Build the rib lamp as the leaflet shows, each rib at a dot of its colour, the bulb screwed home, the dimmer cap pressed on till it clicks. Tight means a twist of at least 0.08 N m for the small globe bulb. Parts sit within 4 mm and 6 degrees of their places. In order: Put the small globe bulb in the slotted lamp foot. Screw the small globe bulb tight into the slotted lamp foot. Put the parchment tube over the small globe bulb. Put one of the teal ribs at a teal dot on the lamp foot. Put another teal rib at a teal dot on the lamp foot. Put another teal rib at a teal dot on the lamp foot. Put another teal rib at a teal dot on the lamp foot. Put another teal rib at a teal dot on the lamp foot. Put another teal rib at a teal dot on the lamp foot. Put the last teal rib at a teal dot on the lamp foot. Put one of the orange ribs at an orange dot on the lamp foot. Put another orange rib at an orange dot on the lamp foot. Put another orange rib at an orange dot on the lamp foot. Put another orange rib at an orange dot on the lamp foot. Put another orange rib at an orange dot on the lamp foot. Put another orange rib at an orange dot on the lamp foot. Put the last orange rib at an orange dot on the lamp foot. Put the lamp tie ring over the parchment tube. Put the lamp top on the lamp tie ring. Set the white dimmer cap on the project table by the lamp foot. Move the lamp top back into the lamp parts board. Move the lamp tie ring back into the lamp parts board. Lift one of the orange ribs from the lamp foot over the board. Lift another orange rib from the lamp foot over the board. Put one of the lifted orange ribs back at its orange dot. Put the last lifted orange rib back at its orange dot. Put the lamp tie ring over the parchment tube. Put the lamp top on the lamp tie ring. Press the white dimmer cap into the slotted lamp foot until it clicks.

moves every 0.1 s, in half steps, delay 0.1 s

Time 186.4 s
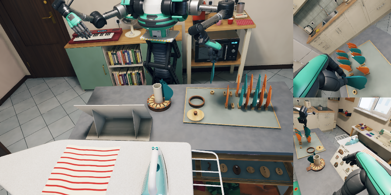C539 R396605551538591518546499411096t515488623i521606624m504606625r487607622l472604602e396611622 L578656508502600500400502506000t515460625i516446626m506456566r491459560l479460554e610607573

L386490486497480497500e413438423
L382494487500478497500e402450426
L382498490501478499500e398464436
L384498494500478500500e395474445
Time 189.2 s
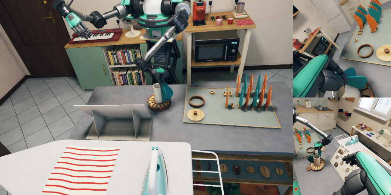C539 R396605551538591518546499411096t515488623i521606624m504606625r487607622l472604602e396611622 L500693513505600502418505443000t515460625i516446626m506456566r491459560l479460554e532611546

L501518499
hold
hold
hold
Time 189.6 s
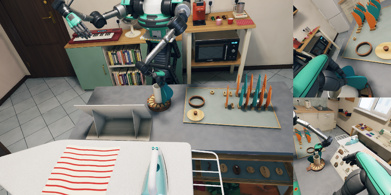C539 R396605551538591518546499411096t515488623i521606624m504606625r487607622l472604602e396611622 L500695513505600502418505443000t515460625i516446626m506456566r491459560l479460554e532612547

hold
L497504503
L496510504500498500500
L497514503
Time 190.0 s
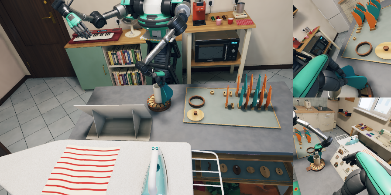C539 R396605551538591518546499411096t515488623i521606624m504606625r487607622l472604602e396611622 L499696513505600502418505443000t515460625i516446626m506456566r491459560l479460554e531613547

L500514500
hold
hold
hold
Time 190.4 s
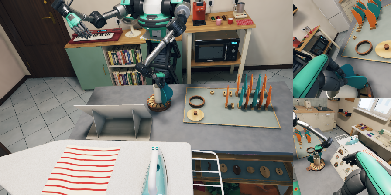C539 R396605551538591518546499411096t515488623i521606624m504606625r487607622l472604602e396611622 L499698513505600502418505443000t515460625i516446626m506456566r491459560l479460554e531614547

L501510501499500499500
L501520501t502494498i501505498
L501518501t500498499i500502499
Lt500501500i500499500
Lt500502500i500499500
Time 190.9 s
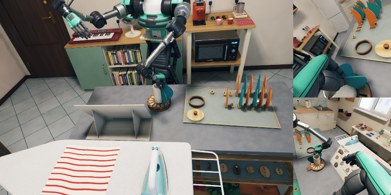C539 R396605551538591518546499411096t515488623i521606624m504606625r487607622l472604602e396611622 L500701513505600501418505443000t515461625i516445626m506456566r491459560l479460554e530616548

Lt500502500i500498500
Lt500502500i500498500
Lt500505500i499495500m500500501r500500501l500500501
Lt500504500i499496500m500501503r500501503l500500502
Lt500502500m500502504r500502503
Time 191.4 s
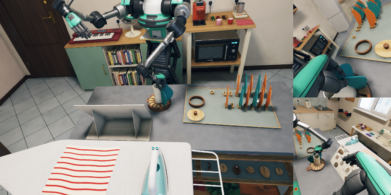C539 R396605551538591518546499411096t515488623i521606624m504606625r487607622l472604602e396611622 L499701513505600501418505443002t515466625i516441626m507457568r491459561l479460555e530616548

Li500500499m500501504r500501503
Ll500500502
Lm500500502r500500502
Lm500500502
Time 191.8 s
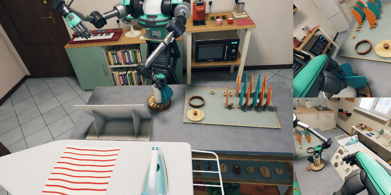C539 R396605551538591518546499411096t515488623i521606624m504606625r487607622l472604602e396611622 L499701513505600501418505443002t515466625i516441625m507458572r491460564l479460557e530616548

Lr499500502l500500502
Lm500499501
L500494500m500499501
L500470500l500501501
L507446498
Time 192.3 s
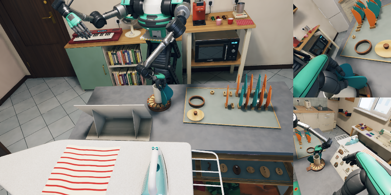C539 R396605551538591518546499411096t515488623i521606624m504606625r487607622l472604602e396611622 L499700513505600501418505443002t515466625i516441625m507457574r490460566l478460559e531615547

L542448493500506500500e552448486
L582466489500514500500e575448483
L609484485501520501500l501500500e590452486
L616496483501522501500e600474493
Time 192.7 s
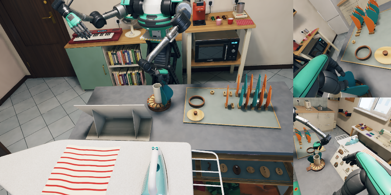C539 R396605551538591518546499411096t515488623i521606624m504606625r487607622l472604602e396611622 L510691512505600500415504448002t515466625i516441625m507457574r490460566l478461560e544604544

L617500484501522501500e606490499
L616500483501520501500e603492507
L613500483501520501500e601500513
L613500483501522501500e598500522
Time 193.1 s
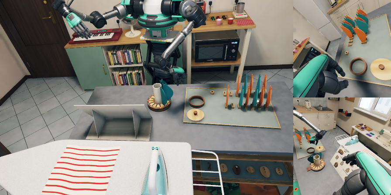C539 R396605551538591518546499411096t515488623i521606624m504606625r487607622l472604602e396611622 L531691508503600500408503460002t515466625i516441625m507457574r490460566l479461560e561602545

L616500483500522500500e598510527
L616500483500522500500e596510533
L616502483500522500500e592518540
Re503500497 L614498482501522501500e586514546
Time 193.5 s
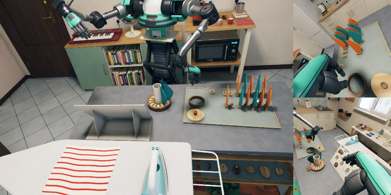C539 R396605551538591518545499411096t515488623i521606624m504606625r487607622l472604602e396611622 L558691504502600500403502477002t515466625i516441625m507457574r490460566l479461560e586604553

L613502483501520501500e578520549
L613498480499520501500e572516555
L613504483500522500500e564518552
L614500482500522500500e557512554
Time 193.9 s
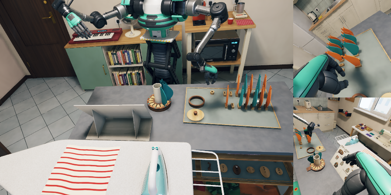C539 R396605551538591518546499411096t515488623i521606624m504606625r487607622l472604602e396611621 L582691501501600500400501492002t515466625i516441625m507457574r490460566l479461560e601608563

L616502483500522500500
L617500481499522501500
L615500480499522501500
L611500482499520501500t500502499i500498500
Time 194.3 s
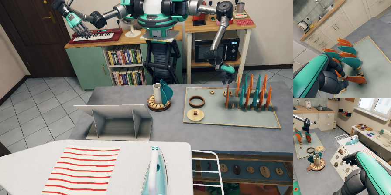C539 R396605551538591518546499411096t515488623i521606624m504606625r487607622l472604602e396612621 L606691497500600500400500508002t515466625i516441625m507457574r490460566l479461560e610610574

L596500483500518500500
L577500485500514500500
L542500490
L517500497
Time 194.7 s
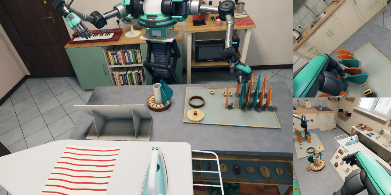C539 R396605551538591518546499411096t515488623i521606624m504606625r487607622l472604602e396612621 L625691495500600501402500520005t515468624i516439625m507457574r490460566l479461560e613611578

hold
hold
L497500500500502500500
hold
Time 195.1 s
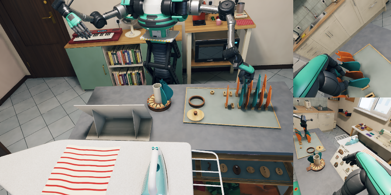C539 R396605551538591518546499411096t515488623i521606624m504606625r487607622l472604602e396612621 L625691494500600500402500520005t515468624i516439625m507457574r490460566l479461560e613611578

L499510501
L497530500499500501500
L497548500
L499554501
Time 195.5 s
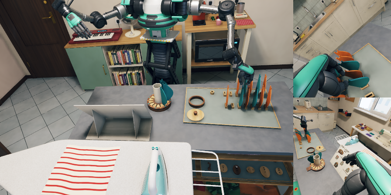C539 R396605551538591518546499411096t515488623i521606624m504606625r487607622l472604602e396612622 L625695494499600500402499521005t515468624i516439625m507457574r490460566l479461560e612611576

L499542501
L501522501
L500504500
hold
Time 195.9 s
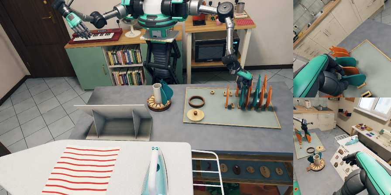C539 R396605551538591518546499411096t515488623i521606624m504606625r487607622l472604602e396612621 L625703494499600500402499521005t515468624i516439625m507457574r490460566l479461560e610612574

Lt500496501i500503501
hold
Lt500496500i500504500
Lt500494500i501507500
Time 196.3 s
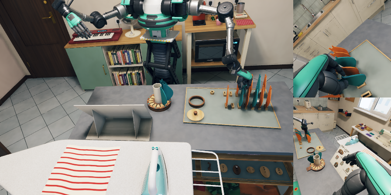C539 R396605551538591518546499411096t515488623i521606624m504606625r487607622l472604602e396612621 L625702494499600500402499521001t515465625i516441626m507457574r490460566l479461560e610612574

Lt500494500i501506500
Lt500495500i501506499
Lt500498499
Lt501494497i501509497m500500498r500499498l500500498
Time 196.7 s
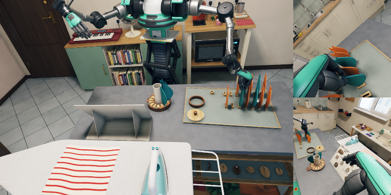C539 R396605551538591518546499411096t515488623i521606624m504606625r487607622l472604602e396612621 L625702494499600500402499521000t515461625i516445626m507457574r490460566l479461560e610612574

Lt501493497m500500497r500500497
Lt501492498m500500497l501500497
Lt501493498i501507498m500500497r500500497
L500486500m500500497r500500497l501499498
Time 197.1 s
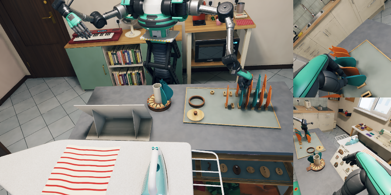C539 R396605551538591518546499411096t515488623i521606624m504606625r487607622l472604602e396612621 L625702494499600500402499521000t515462625i516447626m507457571r490460563l479461557e610612574

L503462500m500500497l500500498
L503434500
L501412501m500499498r500499498l500499498
L500394500
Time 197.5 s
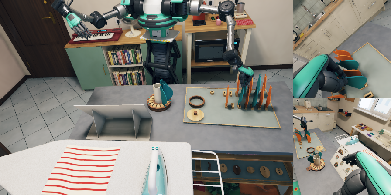C539 R396605551538591518546499411096t515488623i521606624m504606625r487607622l472604602e396612621 L625691494499600500402499521000t515462625i516447626m507456567r490460560l479460555e614611579

L500386500
L496384499
L490384499
L469400504501502499500
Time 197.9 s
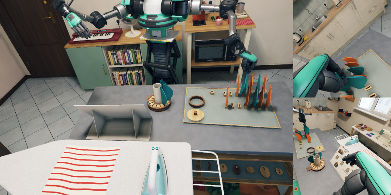C539 R396605551538591518546499411096t515488623i521606624m504606625r487607622l472604602e396612621 L625667494499600500402499521000t515462625i516447626m507456567r490459559l478459554e617610584

L434426509
L404456514500504497500
L387480514
L383496516501504499500
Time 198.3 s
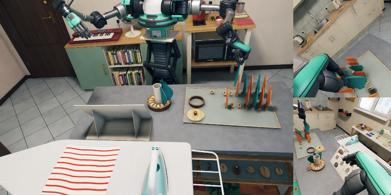C539 R396605551538591518546499411096t515488623i521606624m504606625r487607622l472604602e396612621 L611656496501600499403501523000t515462625i516447626m507456567r490459559l478459554e616609583

L382500514
L382500514500504500500
L382500517500504500500
Re499500501 L383500519501504499500e462484450
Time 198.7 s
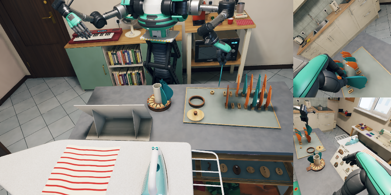C539 R396605551538591518546499411096t515488623i521606624m504606625r487607622l472604602e396612621 L584656499502600499403502525000t515462625i516447626m507456567r490459559l478459554e611607574

L383498516501504499500
L384496514
L384500517500504500500
L383500516500504500500
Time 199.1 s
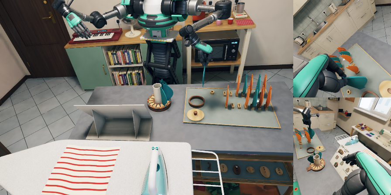C539 R396605551538591518546499411096t515488623i521606624m504606625r487607622l472604602e396611622 L563656502502600499404503527000t515462625i516447626m507456567r490459559l478459554e603605566

L383500516500504500500e426480447
L384498517501504499500e417470448
L386496516e413460456
L386498516500504500500e401450461
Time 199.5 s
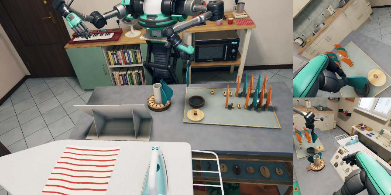C539 R396605551538591518546499411096t515488623i521606624m504606625r487607622l472604602e396611622 L536656506504600499405504530000t515462625i516447626m507456567r490459559l478459554e584599552

L387498514e397442471
L387496514499504499500e392446480
L387496514e389464486
L386498516500504500500e389480491
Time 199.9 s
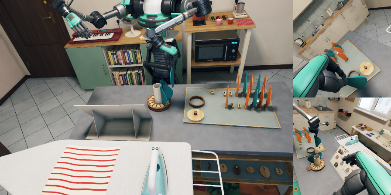C539 R396605551538591518546499411096t515488623i521606624m504606625r487607622l472604602e396612622 L512656508505600498405505532000t515462625i516447626m507456567r490459559l478459554e562588547

L386498516500504500500e387484500
L394498515e395492505
L408498512500502500500
L437498509499502501500
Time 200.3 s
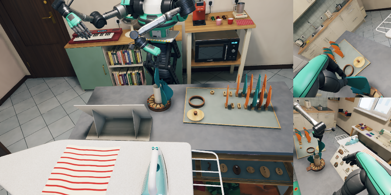C539 R396605551538591518546499411096t515488623i521606624m504606625r487607622l472604602e396611622 L490656511505600499406505534000t515462625i516447626m507456567r490459559l478459554e540587548

L472498504499502501500
hold
hold
hold
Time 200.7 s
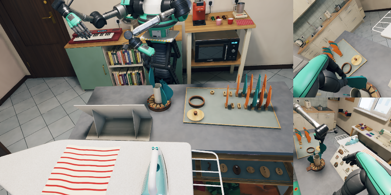C539 R396605551538591518546499411096t515488623i521606624m504606625r487607622l472604602e396611622 L486655512505600498406505534000t515462625i516447626m507456567r490459559l478459554e537588548

hold
L499518501499496501500
L501540501499492501500
L504570501497490500500
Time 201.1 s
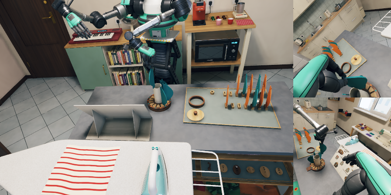C539 R396605551538591518546499411096t515488623i521606624m504606625r487607622l472604602e396611622 L486659512504600498405505532000t515462625i516447626m507456567r490459559l478459554e537590548

L506592500496490502500
L503606500
L501606501
L499600501
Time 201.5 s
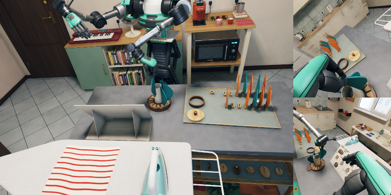C539 R396605551538591518546499411096t515488623i521606624m504606625r487607622l472604602e396611622 L487680511504600497404505527000t515462625i516447626m507456567r490459559l478459554e533600547

L499590501
L500568500
L501542501
L501518501
